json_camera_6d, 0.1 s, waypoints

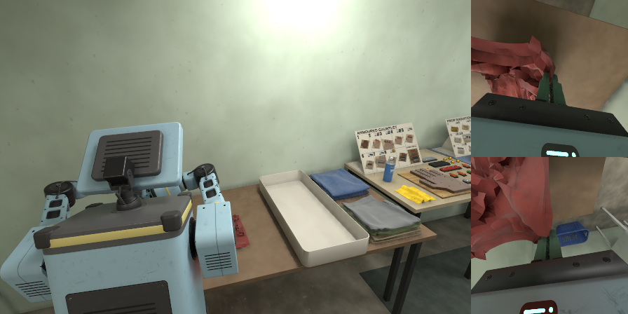R -471 372 1037, -25 91 33, 19 38 -91, 3. L -497 286 1240, 9 91 40, -18 -38 91, 4. Base. Camera 906, -9 -91 -40
{"right": {"position": [-0.471, 0.372, 1.037], "rotation": [0.951, 0.163, 0.263, 0.185, 0.379, -0.907], "gripper": 0.003}, "left": {"position": [-0.497, 0.286, 1.240], "rotation": [-0.979, 0.157, -0.132, -0.183, -0.379, 0.907], "gripper": 0.004}, "base": [0.000, 0.000, 0.000]}

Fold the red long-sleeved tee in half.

{"right": {"position": [-0.470, 0.372, 1.036], "rotation": [0.950, 0.167, 0.263, 0.185, 0.378, -0.907], "gripper": 0.000}, "left": {"position": [-0.496, 0.285, 1.239], "rotation": [-0.977, 0.162, -0.141, -0.194, -0.378, 0.905], "gripper": 0.003}, "base": [0.002, -0.011, 0.000]}
